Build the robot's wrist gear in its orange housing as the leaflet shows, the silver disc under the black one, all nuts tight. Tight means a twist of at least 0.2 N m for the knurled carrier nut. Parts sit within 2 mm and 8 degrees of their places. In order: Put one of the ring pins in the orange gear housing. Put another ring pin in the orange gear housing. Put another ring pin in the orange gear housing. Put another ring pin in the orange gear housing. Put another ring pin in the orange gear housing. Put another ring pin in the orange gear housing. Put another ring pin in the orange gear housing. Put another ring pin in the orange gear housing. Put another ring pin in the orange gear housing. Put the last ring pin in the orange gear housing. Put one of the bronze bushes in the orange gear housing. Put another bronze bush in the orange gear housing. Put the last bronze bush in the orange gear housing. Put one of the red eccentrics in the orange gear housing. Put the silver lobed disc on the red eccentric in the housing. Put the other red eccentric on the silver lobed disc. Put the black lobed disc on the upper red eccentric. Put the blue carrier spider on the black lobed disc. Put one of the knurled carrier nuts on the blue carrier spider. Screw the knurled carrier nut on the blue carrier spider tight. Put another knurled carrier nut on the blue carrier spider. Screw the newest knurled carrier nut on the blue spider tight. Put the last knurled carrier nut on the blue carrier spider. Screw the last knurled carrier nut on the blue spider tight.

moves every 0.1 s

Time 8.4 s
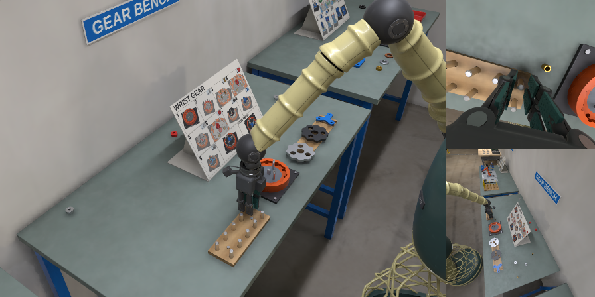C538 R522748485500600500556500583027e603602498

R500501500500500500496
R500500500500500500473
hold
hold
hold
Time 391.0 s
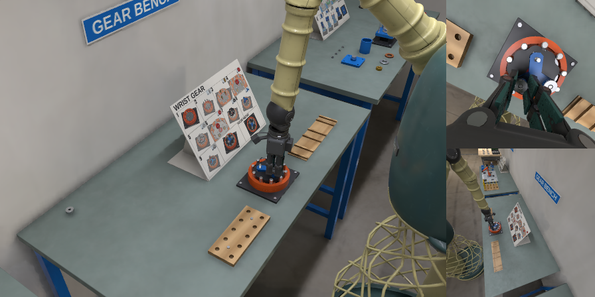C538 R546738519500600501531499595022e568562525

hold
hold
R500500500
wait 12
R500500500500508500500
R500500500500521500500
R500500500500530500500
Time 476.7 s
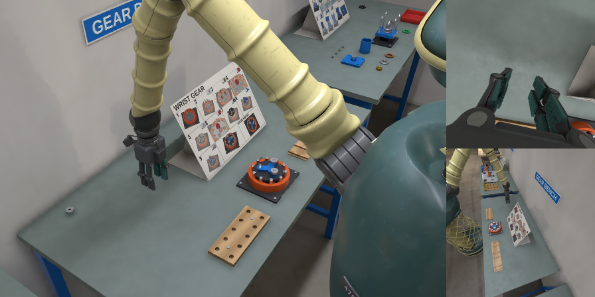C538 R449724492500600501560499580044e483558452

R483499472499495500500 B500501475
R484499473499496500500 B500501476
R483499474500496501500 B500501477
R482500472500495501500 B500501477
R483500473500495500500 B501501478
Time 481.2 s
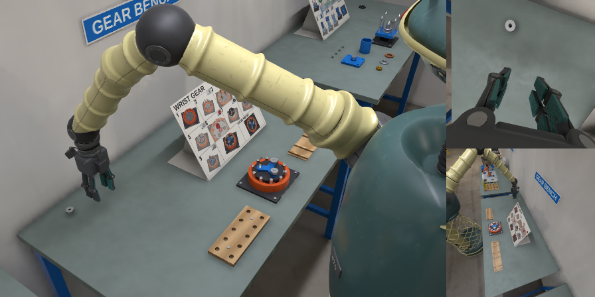C538 R404730486501600500557500582048e476585440

R458507500
R457507500
R457508500
R461514501
R467521503500499501500
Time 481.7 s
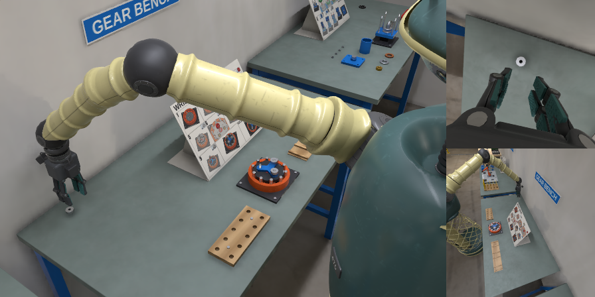C538 R382736487501600500557500583045e467603442

R478525504
R489525504
R496519502
R498510501
R500504500
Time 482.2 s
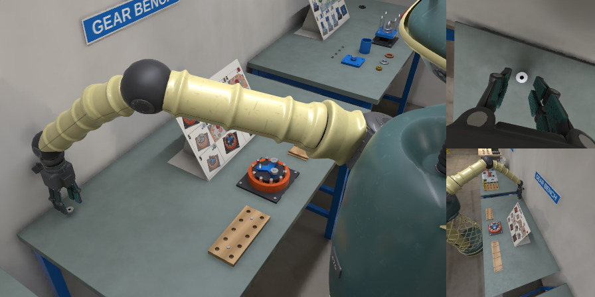C538 R377746488500600500556500583045e463616445

hold
hold
hold
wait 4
R500500500500500500491
R499502501
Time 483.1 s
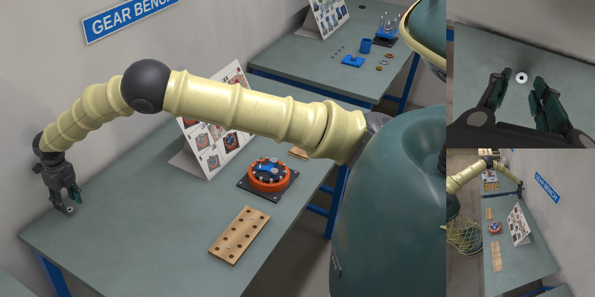C538 R377746488500600500556500583039e463616445

R498504501e498507497
R498505501
R498505501
R500505501
R501505500
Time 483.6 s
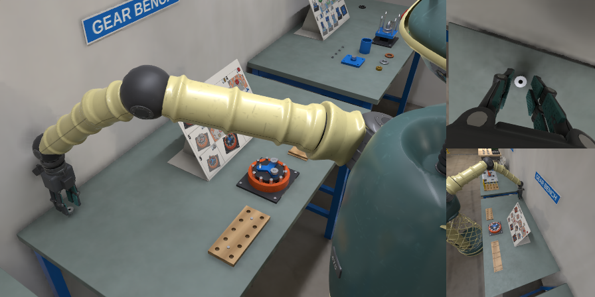C538 R376749489500600500556500583036e462620445

R500505499
R500505499
R500504500
R500505500
R500505500
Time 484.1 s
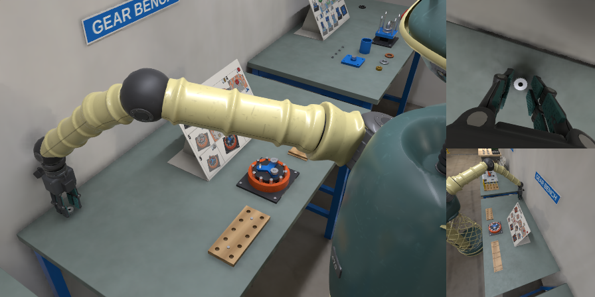C538 R376752489500600500556500583036e462622446

R500504499
R501502499
R501501499
R500501500
hold
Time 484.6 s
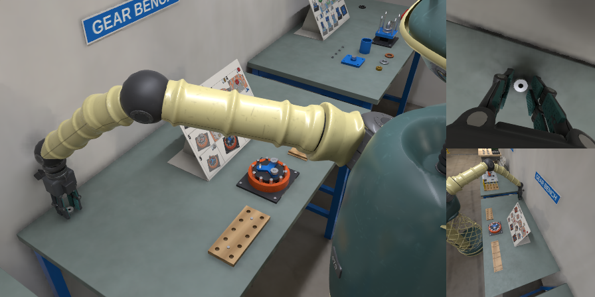C538 R376753489500600500556500583036e462623446

hold
hold
hold
R501499499501500500494
hold
R500499499500500500500
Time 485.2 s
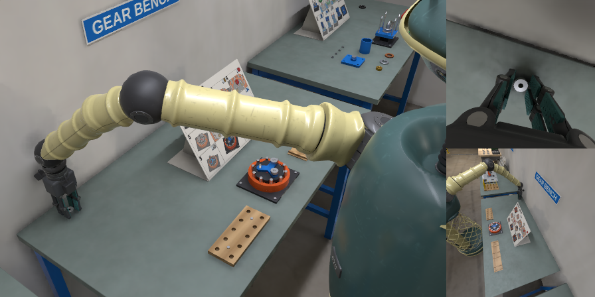C538 R376753489500600500556500583030e462623445

R500499500
R500499500500500500495
hold
hold
hold
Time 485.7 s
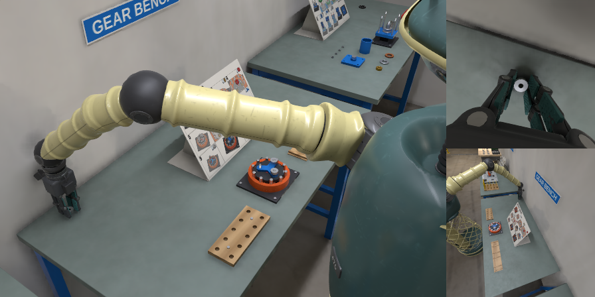C538 R376753489500600500556500583025e462623445

R500500500500500500496
hold
R501500500500500500493
hold
hold
hold
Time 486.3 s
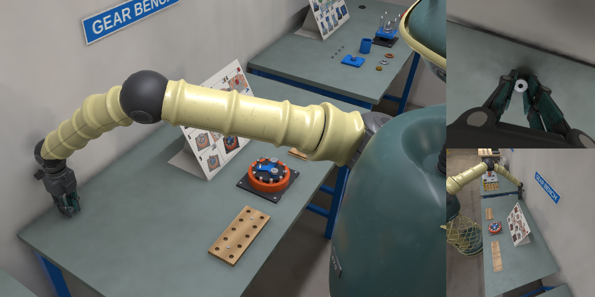C538 R376753489500600500556500583022e462623446

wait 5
R500501500
hold
hold
R501495499
R503488498
R506474496
R510464495
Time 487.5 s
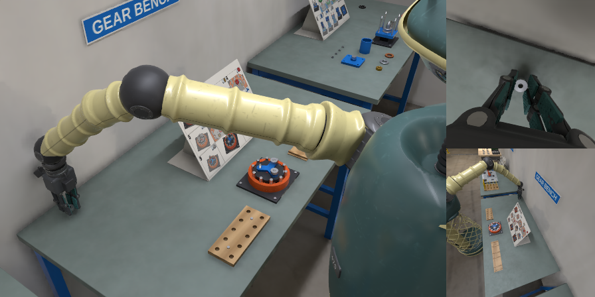C538 R377748489500600500556500583022e463617444

R517461495
R525466498500499499500
R533477502500498499500
R539487505500497499500
R542493507500497499500e514470503
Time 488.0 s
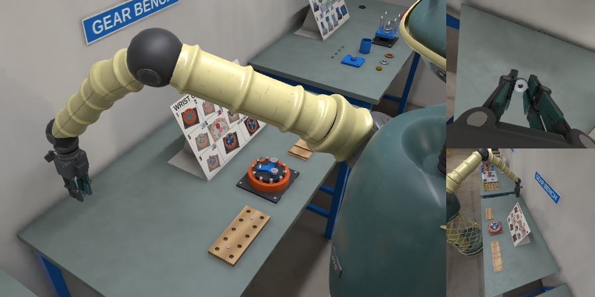C538 R392733489500600500554500584022e470596443

R542494508500497499500
R543496507500497499500
R543497507500497499500
R543497508500497500500e515477510
R543496508500497500500
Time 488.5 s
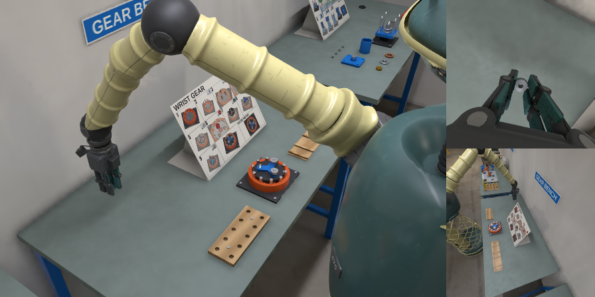C538 R415732493500600500548500587022e479582448

R542496507500497499500
R543496508500497499500
R543497508500497499500
R543497508500497499500
R542497508500497499500
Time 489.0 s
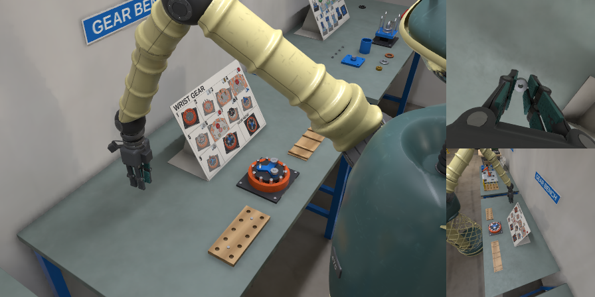C538 R439730497500600500543500590022e488570456

R542496507500497500500
R543496508500497500500e518484517
R543497508500497499500
R542497508500497499500
R541496508500497499500
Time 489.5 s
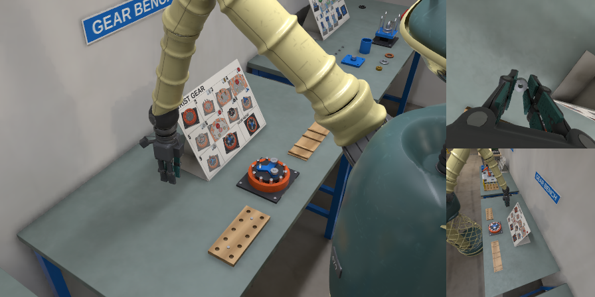C538 R462728501500600500538500593022e499561467

R541497510500496499500
R541498512500496500500
R541499513500496500500
R541499515500496499500
R540499515500496499500
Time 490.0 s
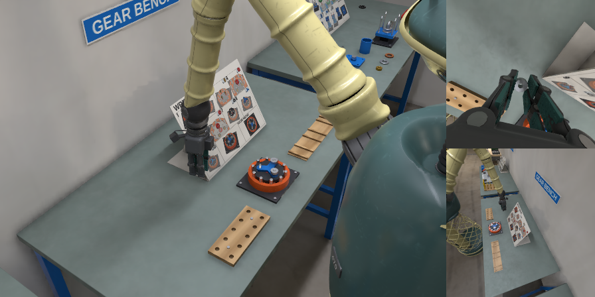C538 R485727508500600500531500595022e511556481

R540499515500496500500
R540499514500496500500
R540498515501496499500
R540499515501496499500
R540499514500496499500
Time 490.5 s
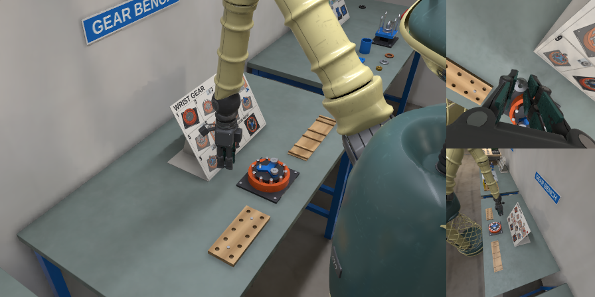C538 R507727516500600500523500597022e526552494

R541499516500496499500
R540500516501496500500
R540500515501496500500
R538502514501496499500
R530507510500497499500
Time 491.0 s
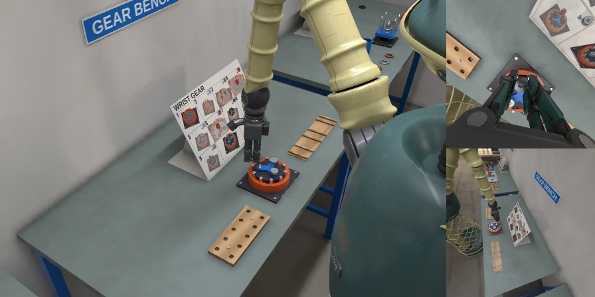C538 R529728524499600500515500599022e542552506

R520513506500498499500
R509513504
R503509501
R500504499
hold
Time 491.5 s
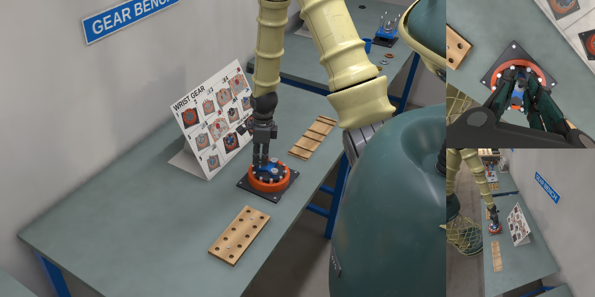C538 R534733526500600500514500599022e542556513

hold
hold
R501500500
R501501500501500501500
R501501499
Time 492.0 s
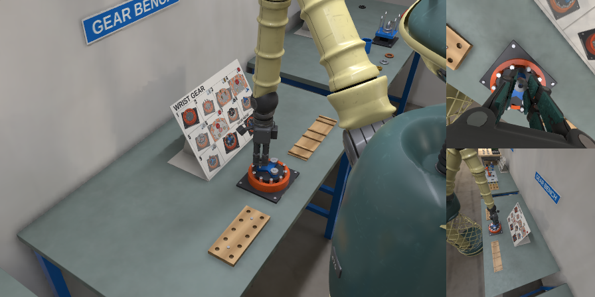C538 R534733527500600500514500599022e543556513

R501501499
R500501500
R499502500
hold
R500501499
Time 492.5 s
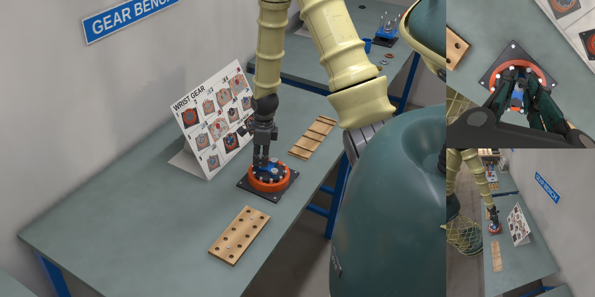C538 R534734526500600501514499599022e542557514

hold
R501501499
hold
R500501500
R500501500
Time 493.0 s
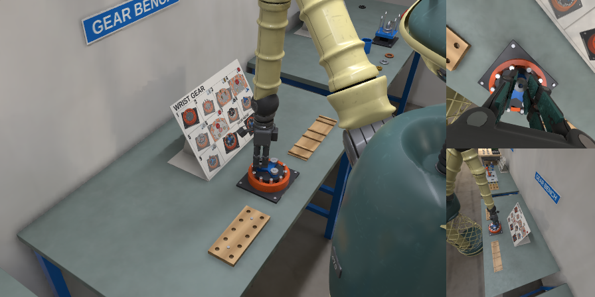C538 R534735526499600501514499599022e542558515

R500502499
R500502499
hold
R500501499
R500501499
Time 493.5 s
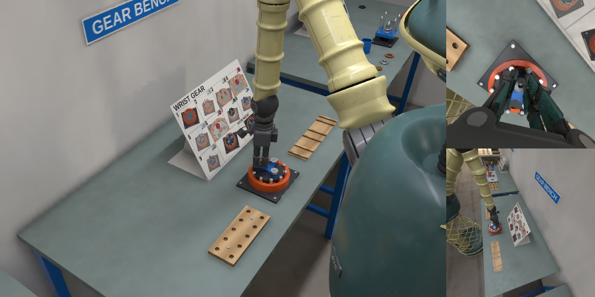C538 R534736526499600501514499599022e541559515

hold
R500501499
hold
hold
R501500500
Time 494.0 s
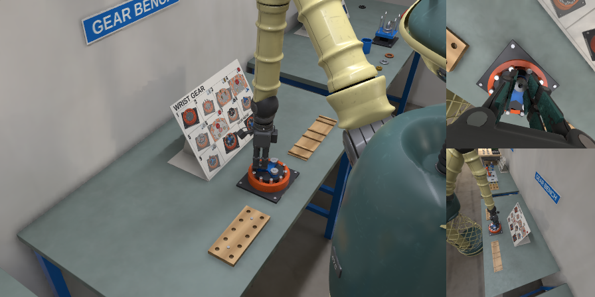C538 R534737526499600501514499599022e541559516

R500499499
hold
hold
hold
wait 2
R501499499500500500490
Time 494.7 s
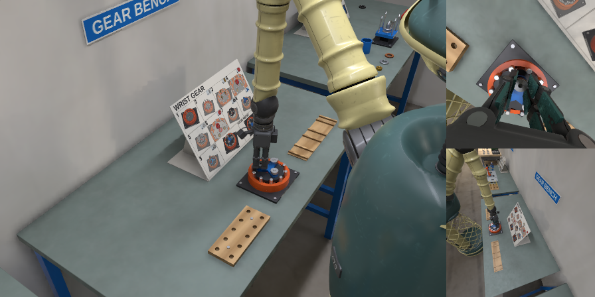C538 R534737526499600501514499599022e541559516

hold
hold
hold
R500499499
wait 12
R500499499500502500500
R500499499500508500500
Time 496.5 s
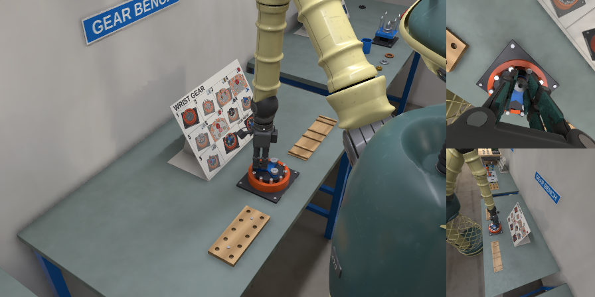C538 R534737526500600501515499599022e541559516

R500499499500513500500
R500499499500515500500
R500499499500516500500
R500499499500516500500
R500499499500515500500
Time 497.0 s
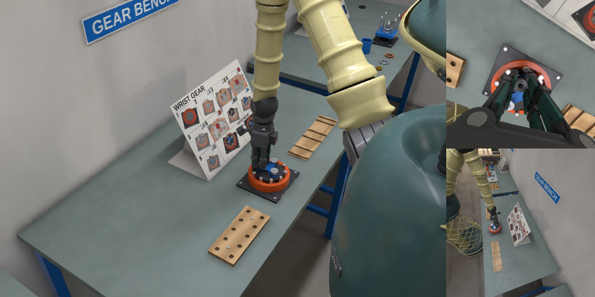C538 R534737526500600501541499591022e540559515

R500499499500515500500
R500499499500515500500
R500499499500515500500
R500499499500515500500
R500499499500515500500
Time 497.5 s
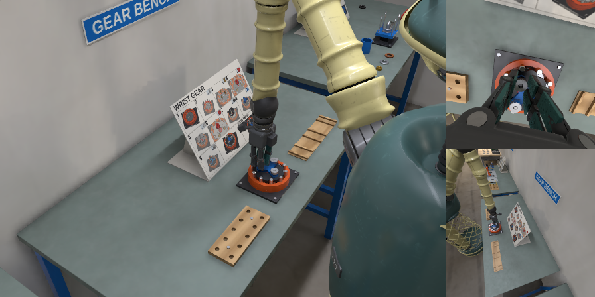C538 R534737527500600501565499576022e540559515

R500499499500516500500
R500499499500516500500
R500499499500515500500
R500499499500515500500
R500499499500515500500
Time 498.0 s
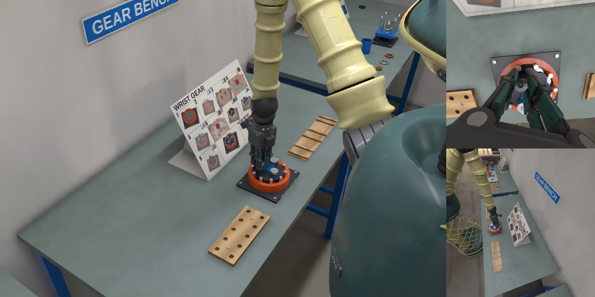C538 R534737527500600501585500553022e539559515

R500499499500515500500
R500499499500513500500
hold
hold
R500499499500501500500
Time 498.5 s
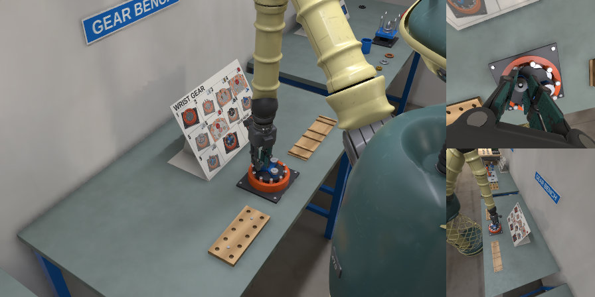C538 R534737527500600501592500538022e539559515

R500499499500512500500
R500499499500525500500
R500499499500531500500
R500499499500533500500
R500499499500533500500
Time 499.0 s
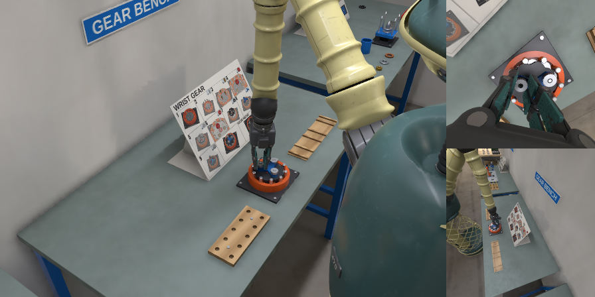C538 R534737527500600500600500495022e538559515

R500499499500533501500
R500499499500533501500
R500499499500533500500
R500499499500532500500
R500499499500532500500
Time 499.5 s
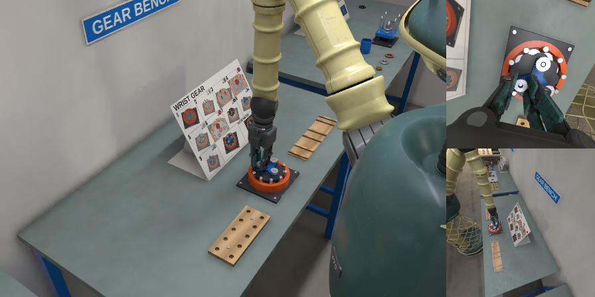C538 R534737527500600500578500438022e537560514

R500499499500533500500
R500499499500533500500
R500499499500533500500
R500499499500532501500
R500499499500533501500
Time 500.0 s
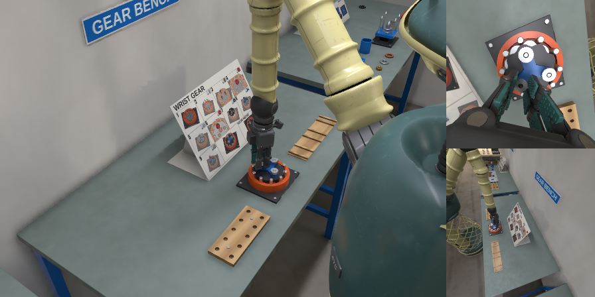C538 R534737527500600500526500404022e534560512

R501499500500533500500
R500499499500533500500
R499499499500535500500
R499499498500536500500
R499500498500537500500
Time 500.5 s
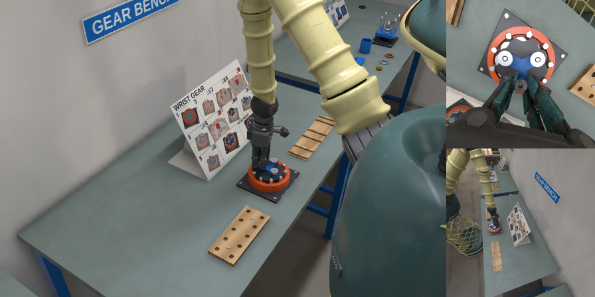C538 R534737527500600500461500408022e523561505

R500500498500537500500
R500500499500537500500
R500499499500537500500
R500499499500537500500
R500499499500537500500
